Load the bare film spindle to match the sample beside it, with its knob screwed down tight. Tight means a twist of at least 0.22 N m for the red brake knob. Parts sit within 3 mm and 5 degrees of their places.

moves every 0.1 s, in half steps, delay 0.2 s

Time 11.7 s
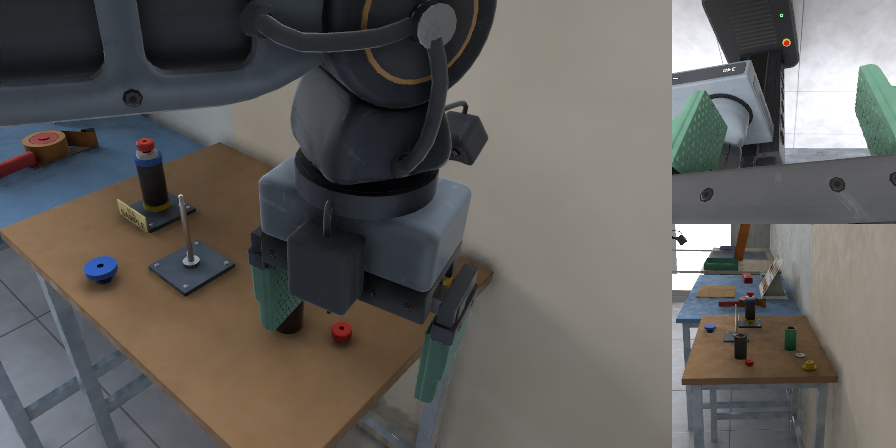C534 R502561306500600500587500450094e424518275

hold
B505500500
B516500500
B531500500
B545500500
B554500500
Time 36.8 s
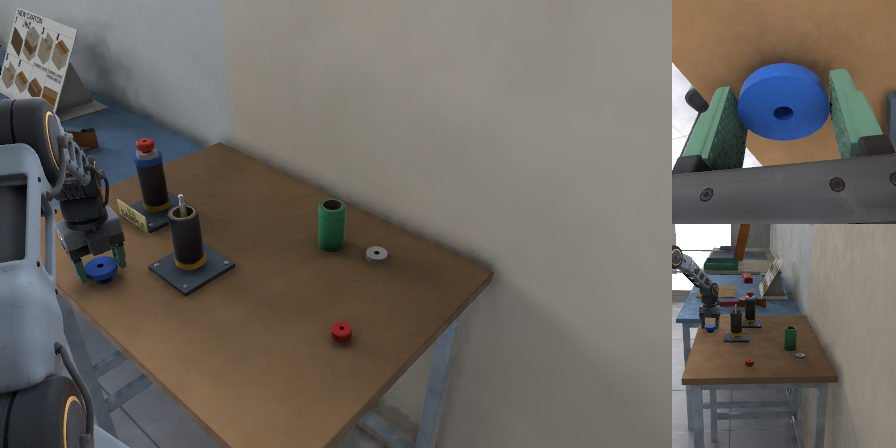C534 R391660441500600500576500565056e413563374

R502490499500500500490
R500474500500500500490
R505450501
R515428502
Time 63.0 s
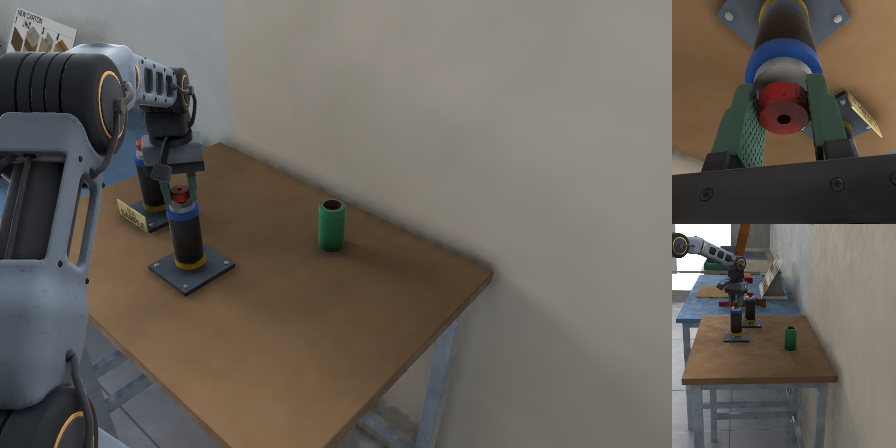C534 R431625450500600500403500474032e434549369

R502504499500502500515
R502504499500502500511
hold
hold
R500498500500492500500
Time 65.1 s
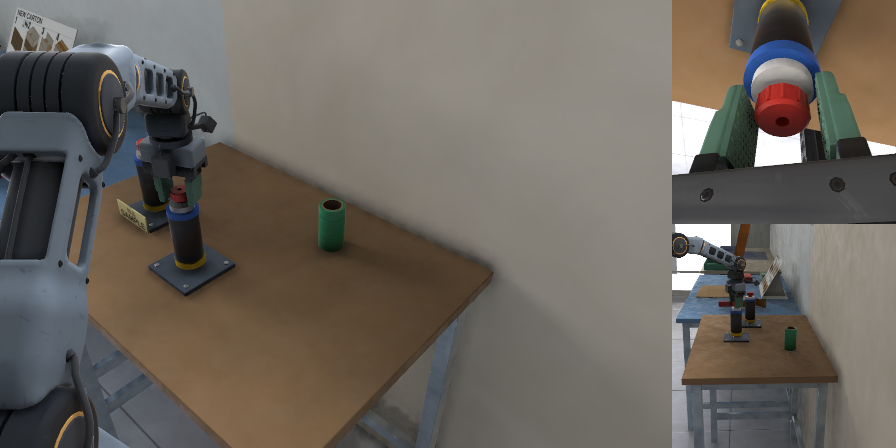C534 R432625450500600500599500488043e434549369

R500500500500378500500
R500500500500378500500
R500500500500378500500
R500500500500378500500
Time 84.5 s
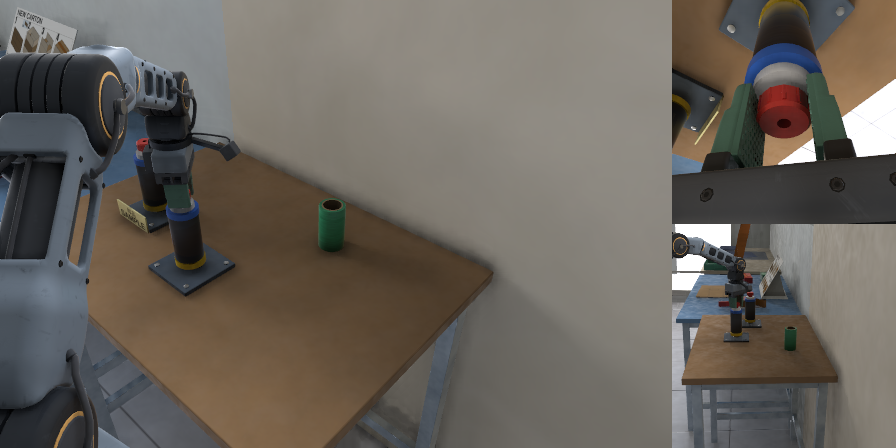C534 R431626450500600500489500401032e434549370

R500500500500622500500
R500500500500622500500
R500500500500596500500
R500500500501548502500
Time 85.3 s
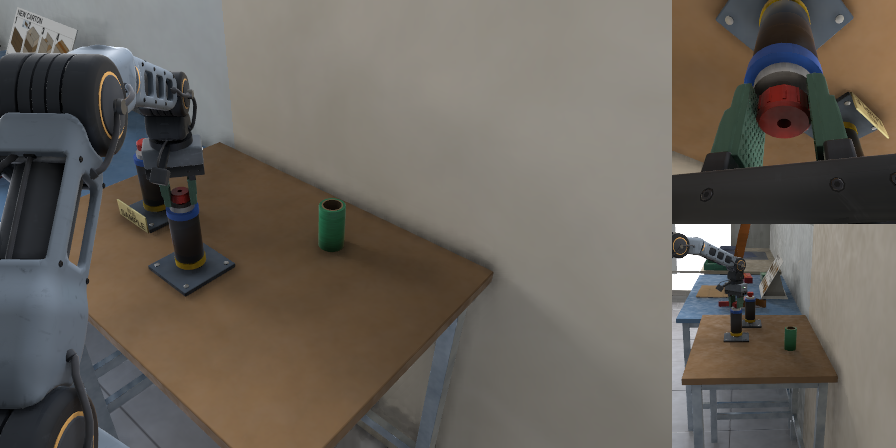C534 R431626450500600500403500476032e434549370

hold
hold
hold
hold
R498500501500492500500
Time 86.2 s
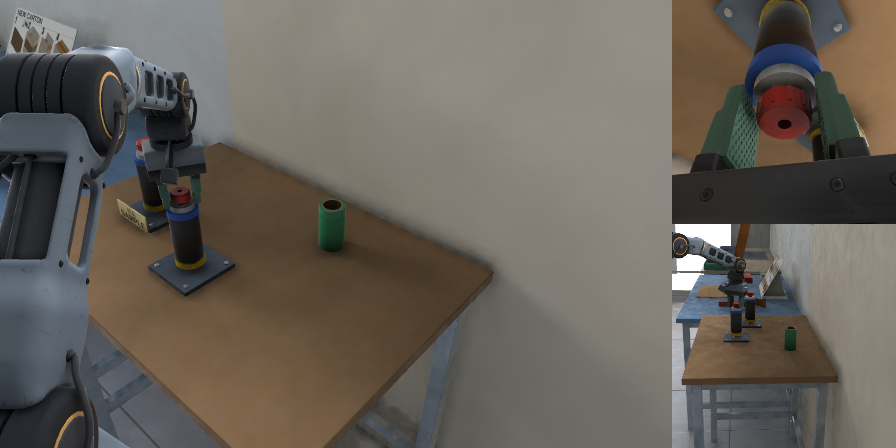C534 R432626450500600500411500454042e434549370

R500500500500376500500
R500500500500376500500
R500500500500376500500
R500500500500376500500
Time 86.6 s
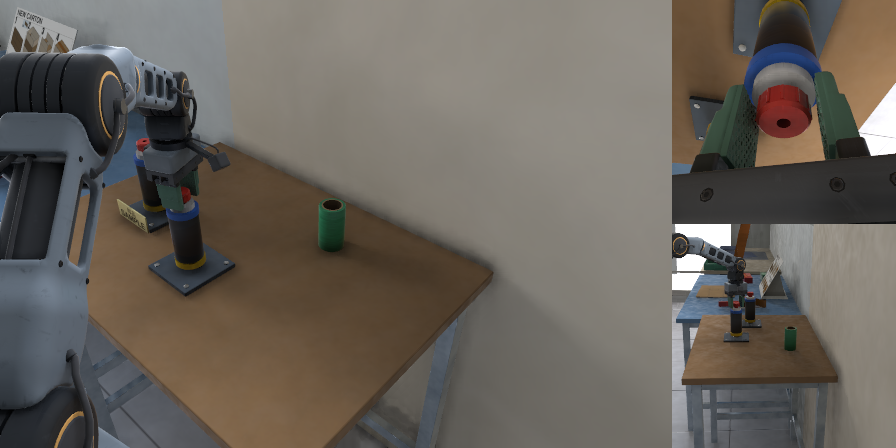C534 R431626450500600500481500402042e434549369

R500500500500376500500
R500500500500376500500
R500500500500378500500
R500500500500378500500
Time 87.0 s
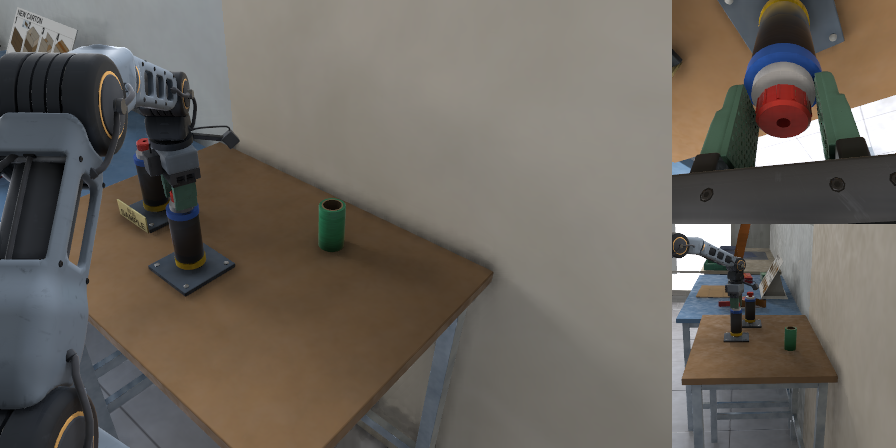C534 R431626450500600501573500432042e434549369

R502500499500376500500
R502500499499384498500
R500500500499426498500
R500500500500472500500
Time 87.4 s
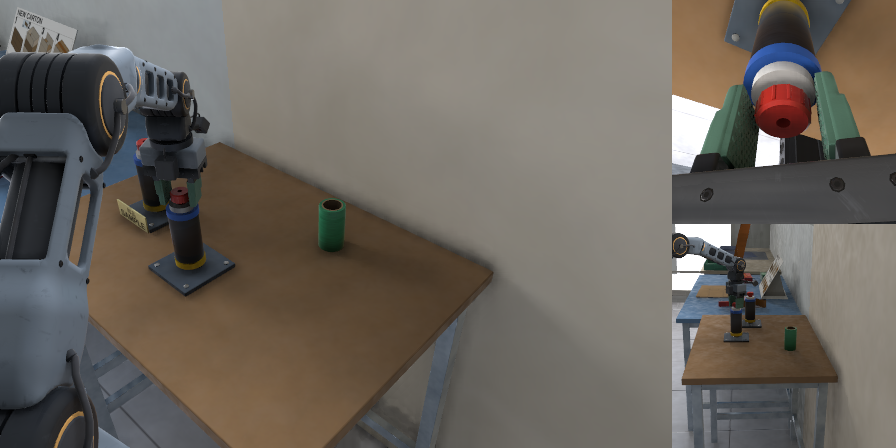C534 R432626450500600500600500502042e434549369

R500500500
hold
R500500500500500500460
R500500500500500500460
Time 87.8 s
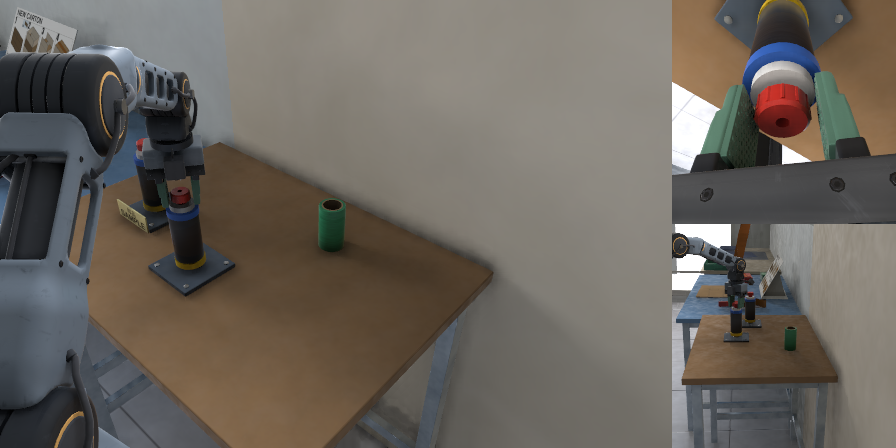C534 R432626450500600500597500524042e434549369

R500500500500500500460
R500498500500500500460
hold
hold
R500498500500508500500
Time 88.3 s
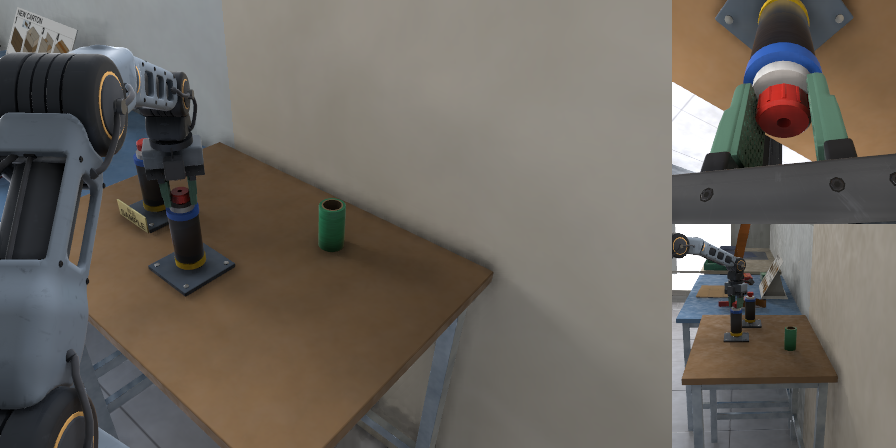C534 R431626450500600500597500525033e434549369

R500500500500548500500
R500500500500592500500
R500500500500614500500
R500500500500620500500
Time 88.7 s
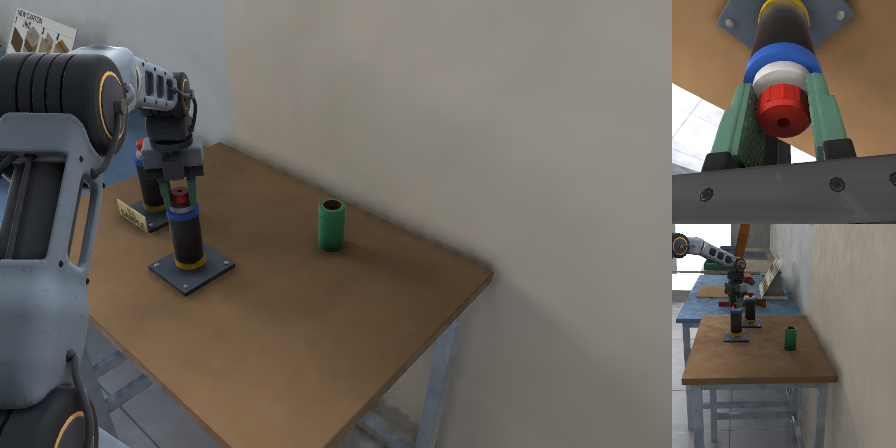C534 R431626450500600500599500511032e434549369

R502500499500620500500
R502500499500618500500
R502500499500618500500
R502500499500620500500
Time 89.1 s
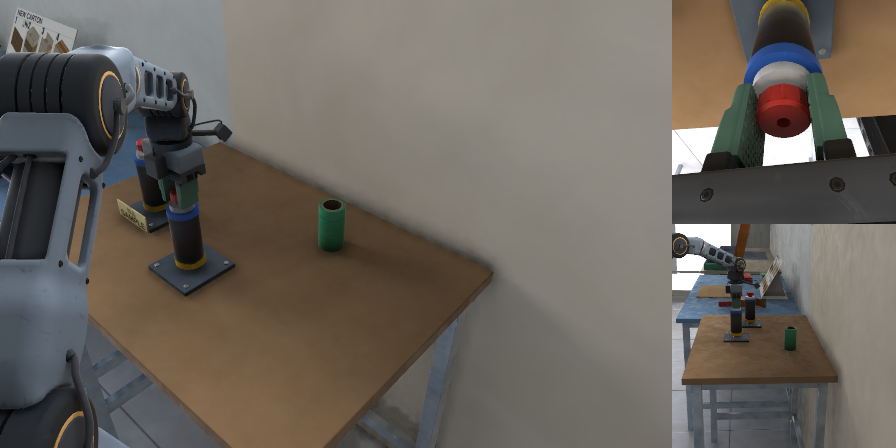C534 R431626450500600500566500425032e434549369

R502500499500620500500
R502500499500616500500
R502500499500598500500
R502500499500578500500
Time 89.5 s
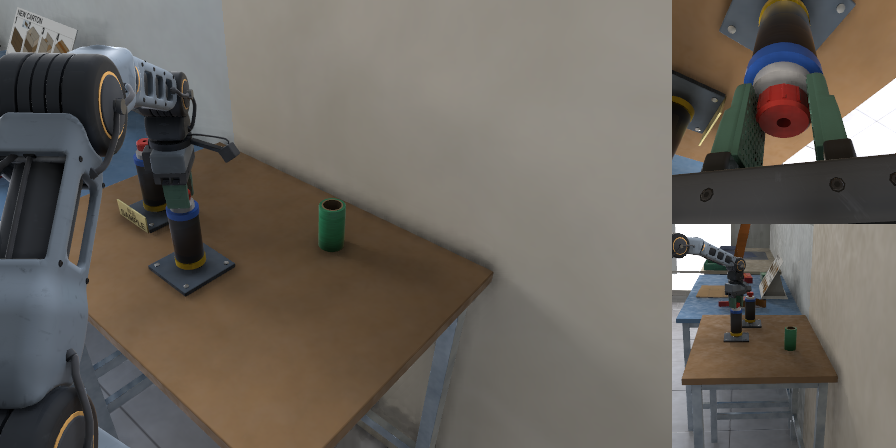C534 R431626450500600500486500401032e434549370

R502500499500558500500
R502500499500544500500
R502500499500526500500
hold
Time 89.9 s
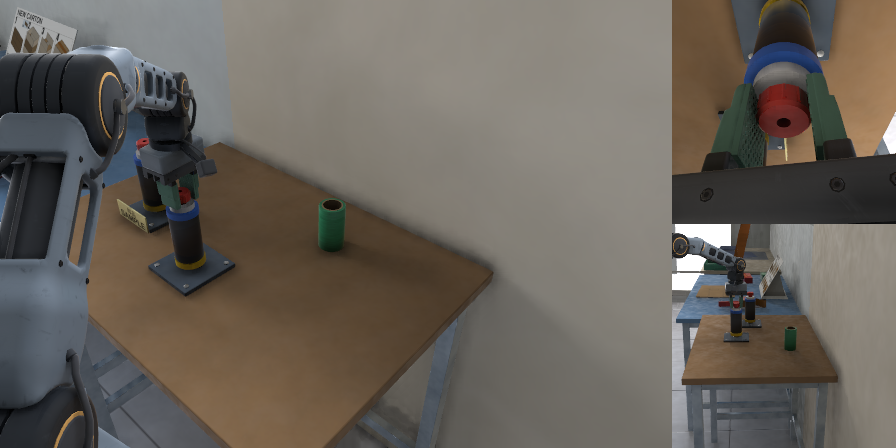C534 R431626450500600500442500418032e434549370

hold
R502500499500504500527
hold
hold
hold
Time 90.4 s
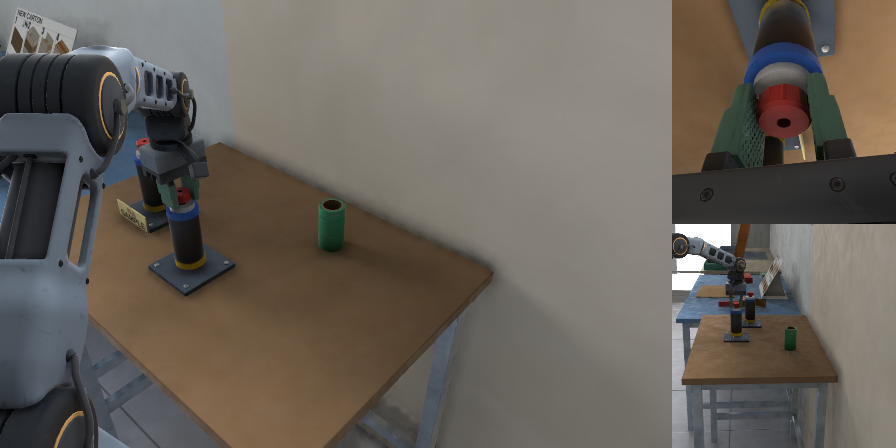C534 R431626450500600500434500425032e434549370

hold
hold
hold
hold
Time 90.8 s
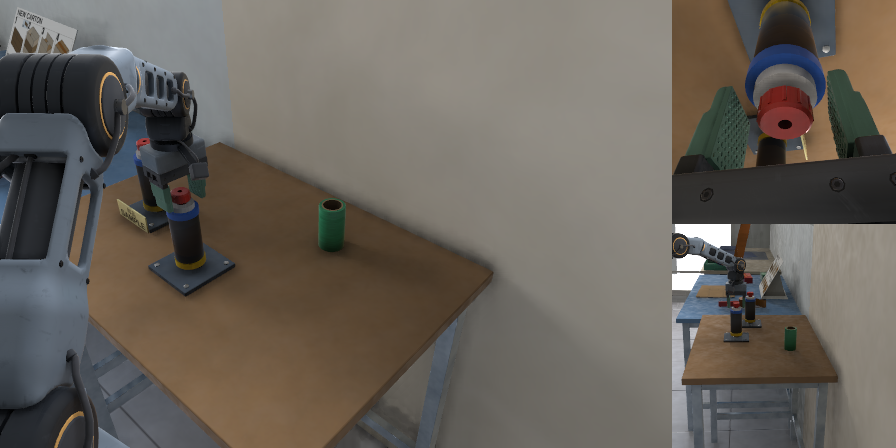C534 R432626450500600500433500426059e434549370

R500498500
R500484500
R500466500
R500440500
R500422500500498500500
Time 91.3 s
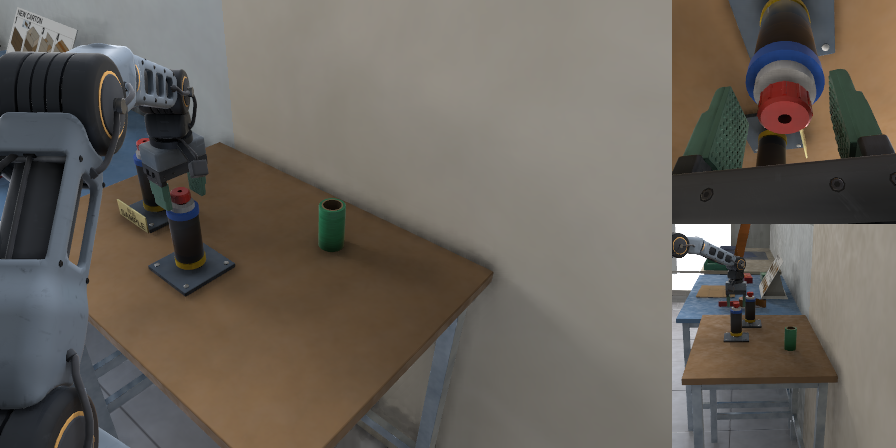C534 R432623450500600500433500426059e434548369

R500422500
R499436498
R498456501
R498472501
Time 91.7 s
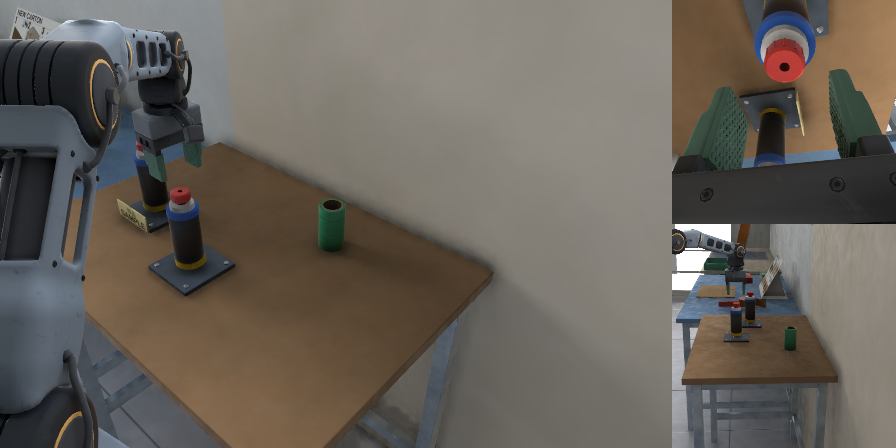C534 R431608450500600500434501425059e434545366

R500488500
hold
hold
hold
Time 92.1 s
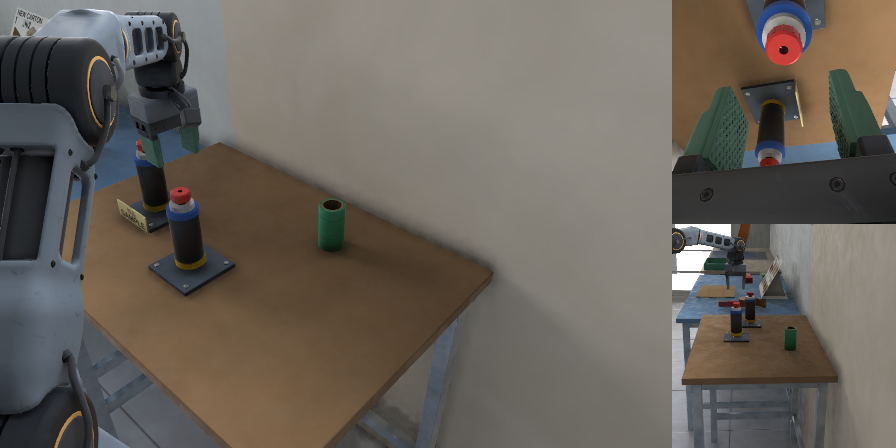C534 R431604450500600500434500425059e434544366

hold
hold
hold
hold
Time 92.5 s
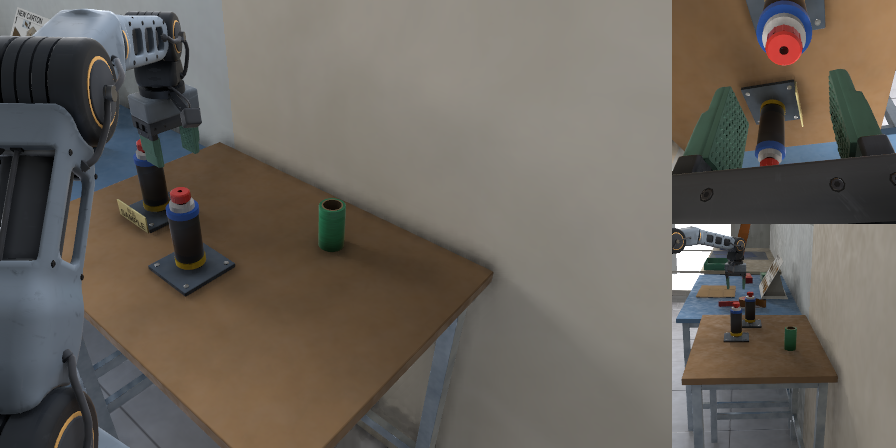C534 R431604450500600500434500425059e434544366

hold
hold
hold
hold
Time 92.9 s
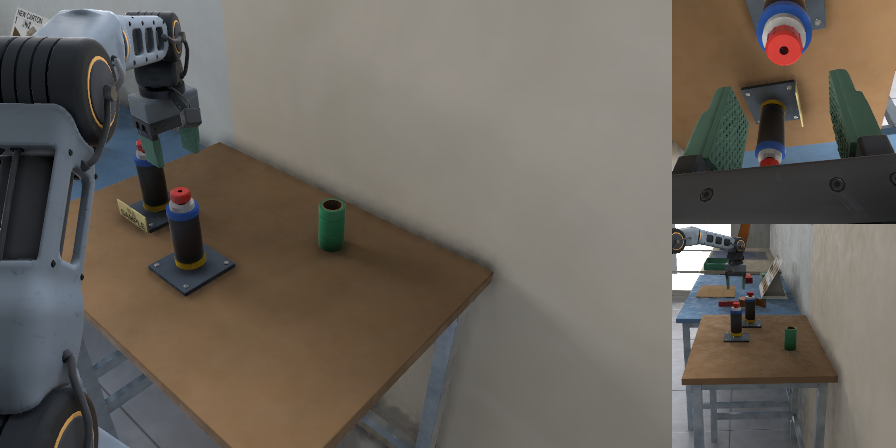C534 R431604450500600500434500425059e434544366

done
